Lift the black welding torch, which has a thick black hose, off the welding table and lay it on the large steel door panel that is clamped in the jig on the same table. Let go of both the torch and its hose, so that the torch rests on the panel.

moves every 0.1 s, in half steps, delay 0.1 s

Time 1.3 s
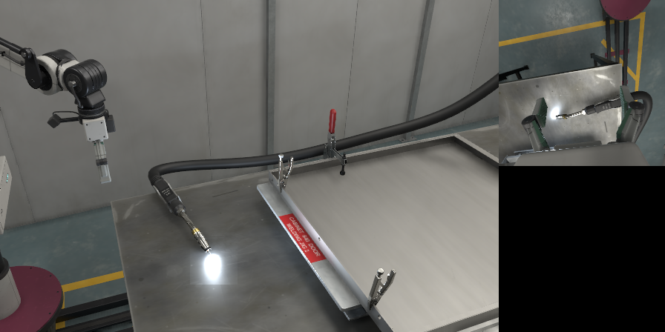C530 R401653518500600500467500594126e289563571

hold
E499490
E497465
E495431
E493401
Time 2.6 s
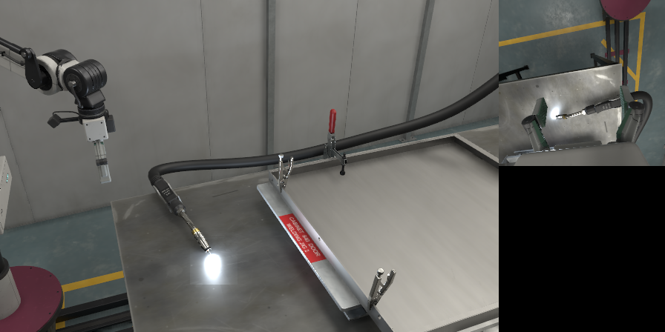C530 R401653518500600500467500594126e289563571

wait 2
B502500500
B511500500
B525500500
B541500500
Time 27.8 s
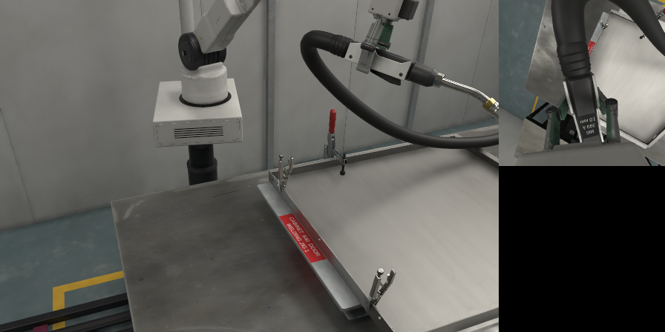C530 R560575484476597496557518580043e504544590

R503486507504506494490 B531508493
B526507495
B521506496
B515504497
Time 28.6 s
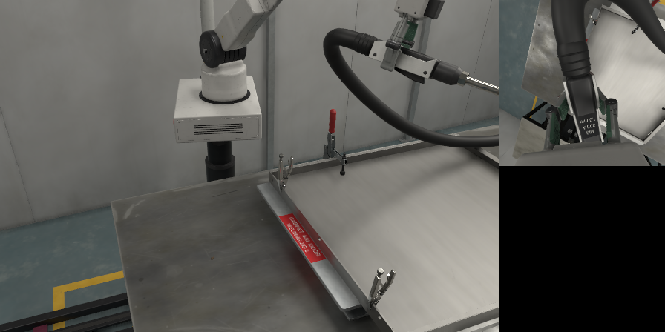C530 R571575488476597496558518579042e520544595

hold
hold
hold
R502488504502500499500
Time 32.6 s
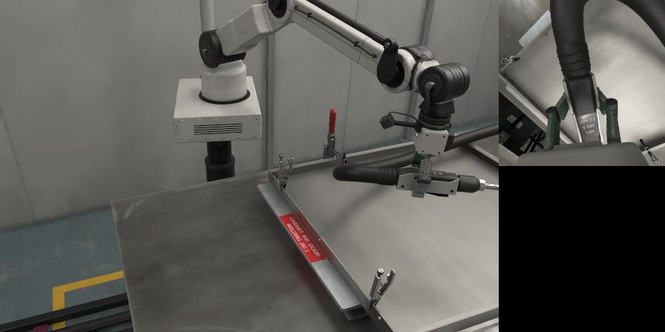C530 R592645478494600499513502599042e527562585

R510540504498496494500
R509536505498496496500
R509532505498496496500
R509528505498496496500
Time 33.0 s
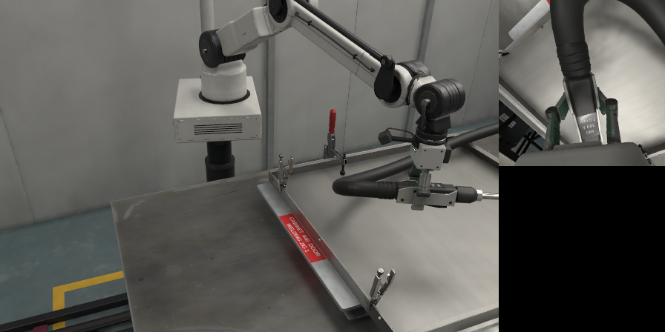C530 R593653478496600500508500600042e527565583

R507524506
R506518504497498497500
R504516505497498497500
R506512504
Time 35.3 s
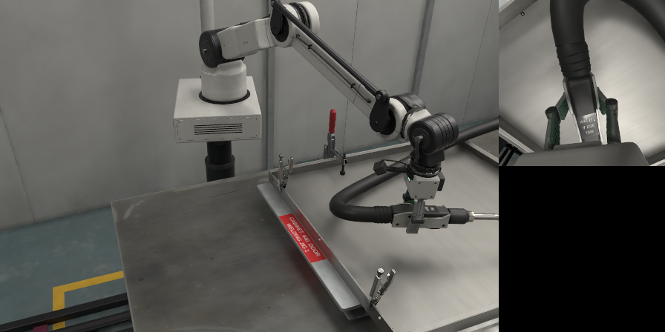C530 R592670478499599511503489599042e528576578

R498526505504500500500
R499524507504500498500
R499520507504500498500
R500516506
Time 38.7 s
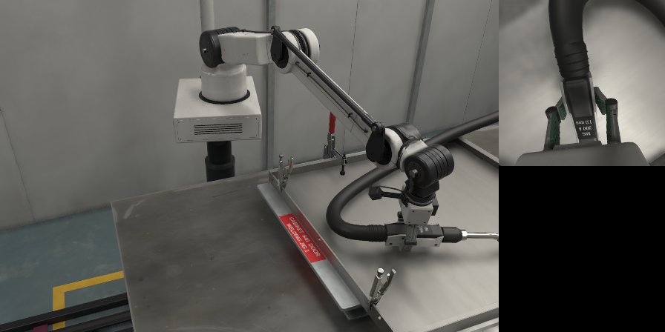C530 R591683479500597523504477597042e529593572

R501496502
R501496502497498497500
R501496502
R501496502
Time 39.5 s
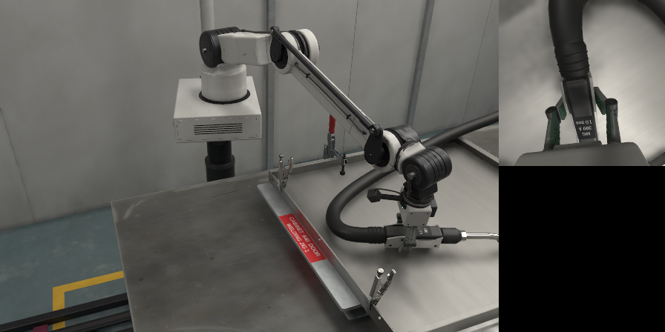C530 R591684479501597523503476597042e528593571

R503498501
R503500501
R503500503
R503500503
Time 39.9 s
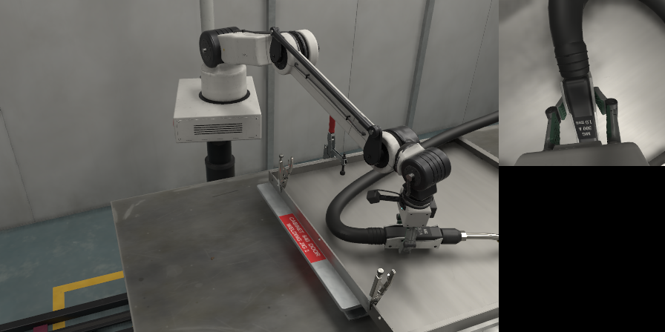C530 R591685479502597524503476597042e528593571

R503500503
R503502501
hold
hold
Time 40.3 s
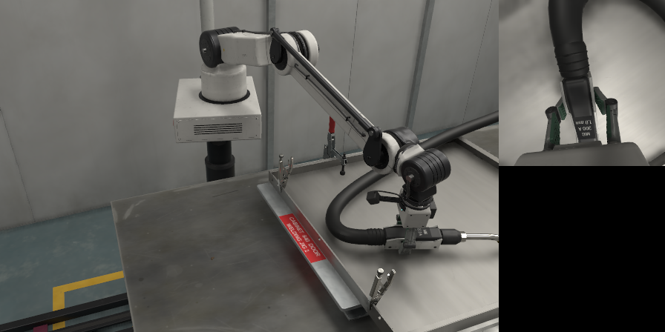C530 R591685479502597524503476597042e528594571

hold
R500488500502500499500
hold
hold
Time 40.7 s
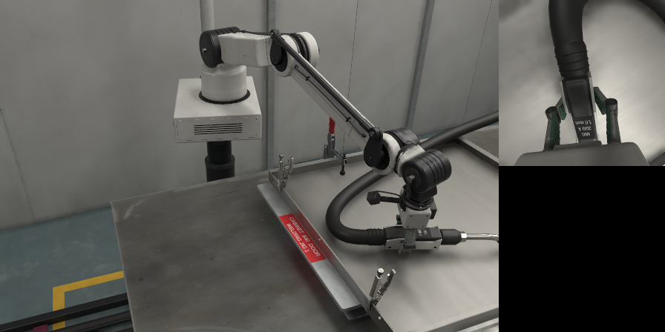C530 R591685479501597525503475597042e528595571

hold
R501492502497498497500
hold
R500488500502500499500
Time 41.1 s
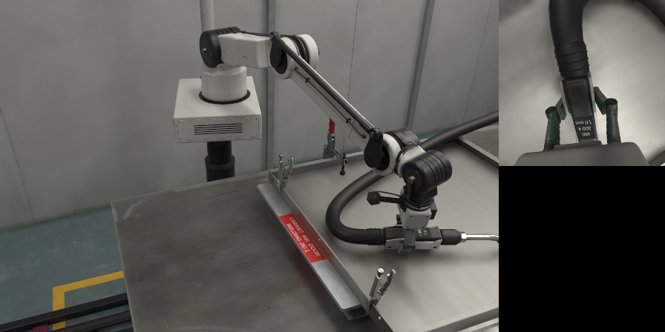C530 R590685479501597526504474597042e528596571

hold
hold
hold
hold
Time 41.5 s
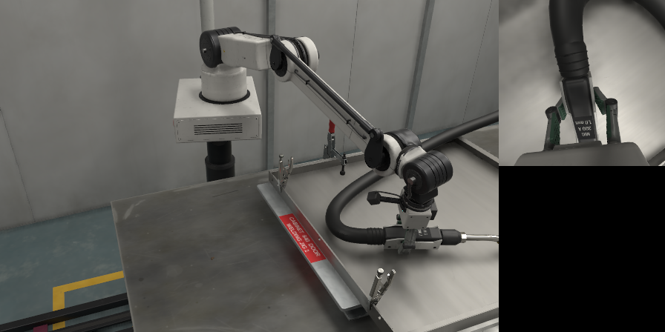C530 R590684478501596527504473596042e528598570

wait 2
R501490502499498498505
hold
R501502502497498499514
hold
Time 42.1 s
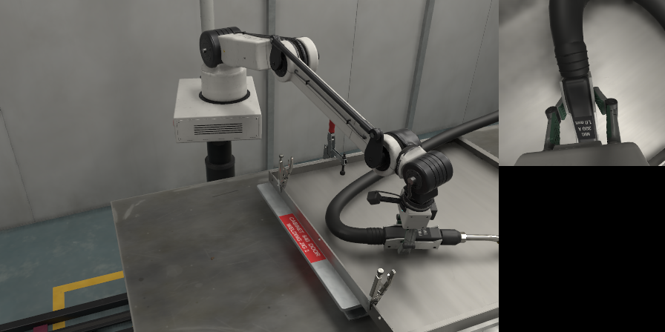C530 R590684478501596527504473596046e528598570

R502504504497500499490
hold
hold
R501500502
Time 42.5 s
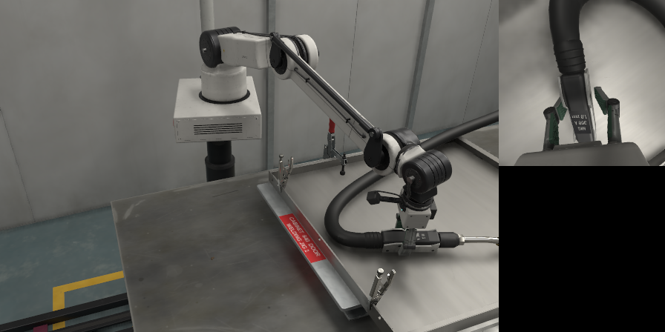C530 R590685478501597526504474596045e528597570

hold
hold
R502498504500498500505
hold
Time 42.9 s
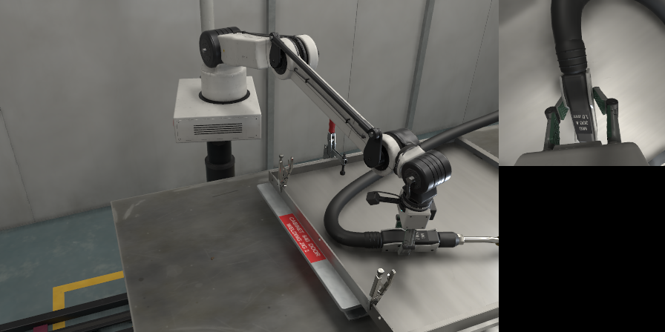C530 R590685478501597526504474596046e528597570

R501500502500500500506
hold
R500500500500500500507
R500502500497500499500
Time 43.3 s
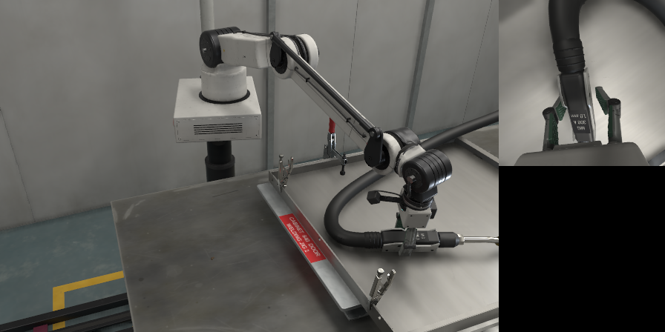C530 R590685479501597526504474596057e528596571

R500502500496498500509
hold
R502500499497500499512
R502498499
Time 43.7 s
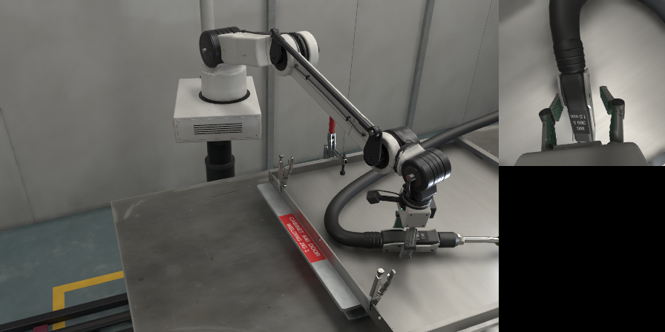C530 R590685479501597524503476597072e528595571

R502498499499500498514
R500498500500500500500
R500498500
hold
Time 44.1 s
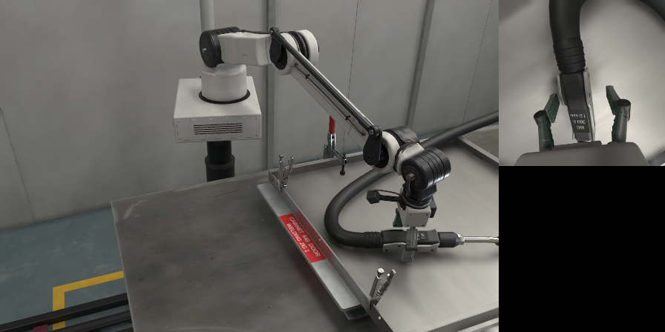C530 R591685479502597524503476597090e528594571

R500498500
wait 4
R502500499
hold
hold
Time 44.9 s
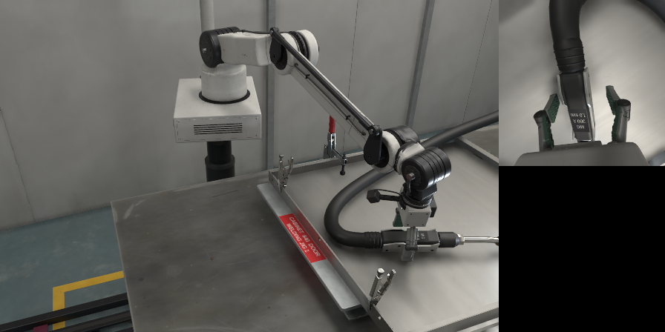C530 R591684479502597524503476597090e528594571

hold
R500496500
R500492500
R499482498498500501500
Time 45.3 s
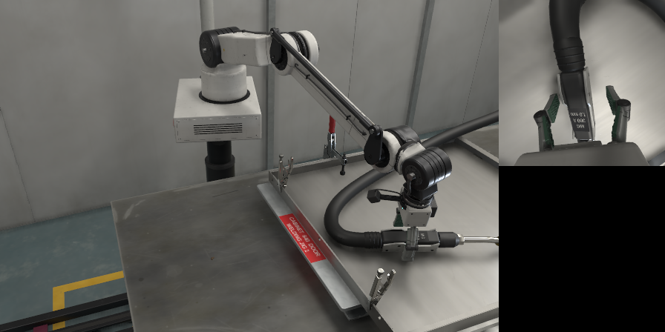C530 R591684479502597524503476597090e528594571

R500474496496500500506
R500460496
R500450496496500500509
R498440496494500500500
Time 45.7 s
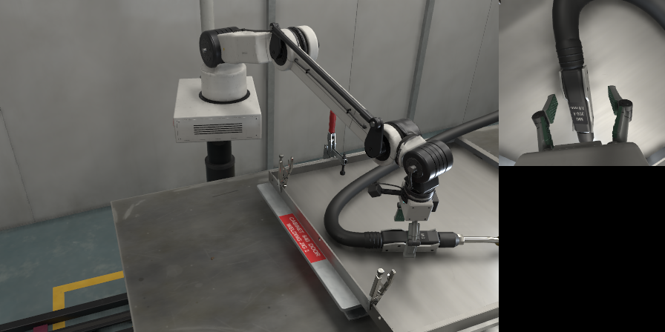C530 R591679478502597522503478597098e528591572

R498432496494500500506
R496422500492500501500
R492416501492500501506
R489410505492500501500
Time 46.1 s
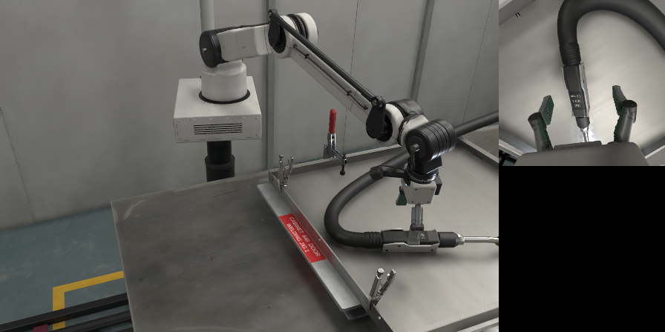C530 R590668478501598518503482598110e527583574

R487406510489500500506
R483404516489500500500
R480406524489500500500
R475410528490500502500
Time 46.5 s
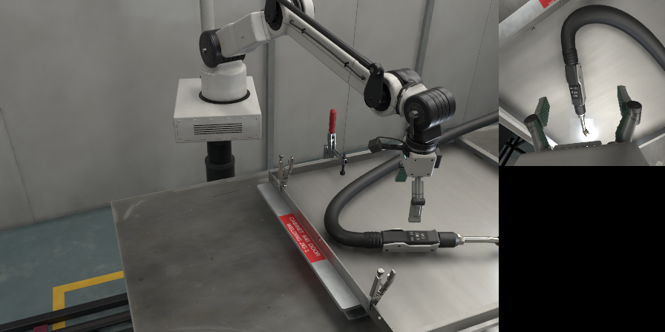C530 R588652479501599513503487599120e525569579

R473414533492500501500
R468420537492500501500
R466424538491500499500
R464432539491500499500
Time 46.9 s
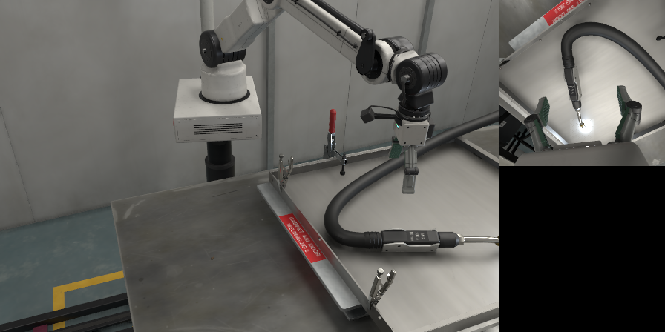C530 R583638485501600507503493600120e520553587

R466440538492500501500
R467450536492500501500
R470458532
R473466529496500502500
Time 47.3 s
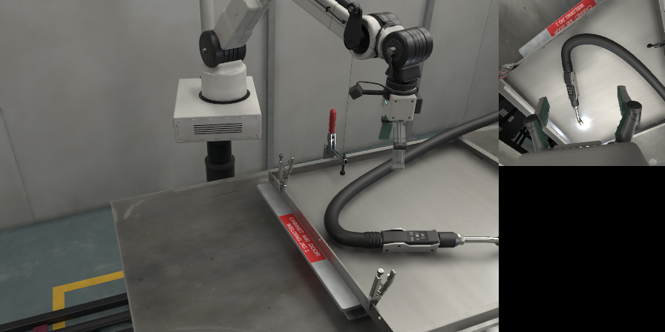C530 R578628491501600502503498600120e515540596

R478474525496500502500
R484482518
R490486513
hold
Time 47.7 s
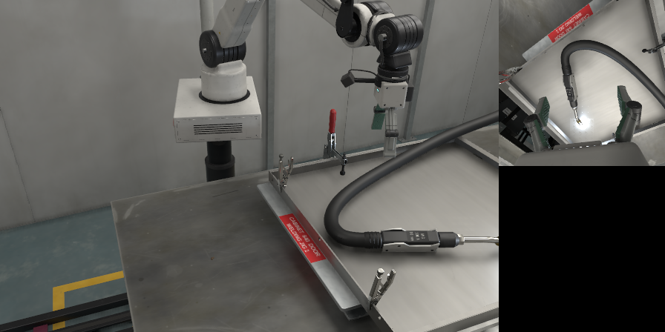C530 R574624495500600500503500600120e511534602

R498496501500500500500
hold
hold
hold
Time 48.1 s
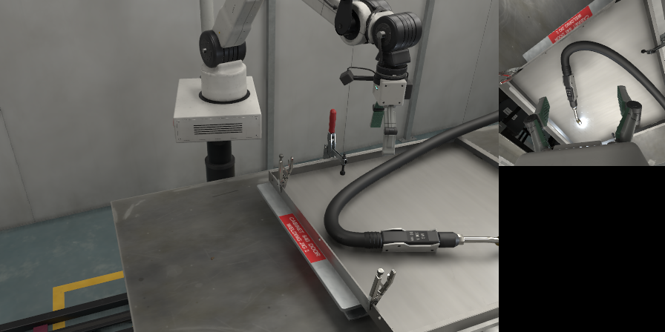C530 R574623495500600500503500600120e511533603

hold
hold
hold
hold
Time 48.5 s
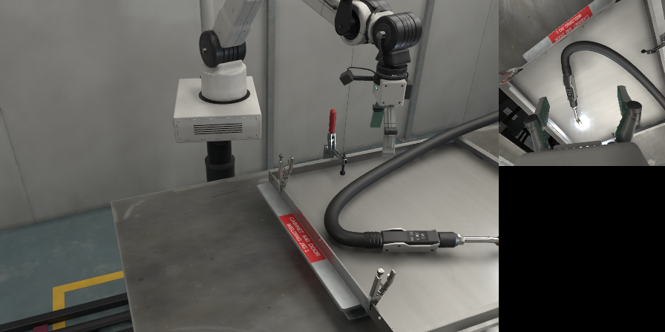C530 R574623495500600500503500600120e511533603

hold
hold
hold
hold
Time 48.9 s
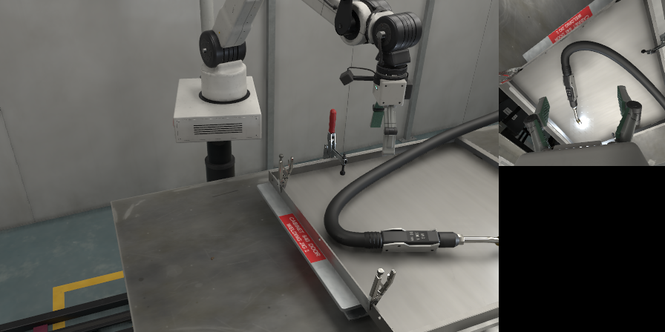C530 R574623495500600500503500600120e511533603

done
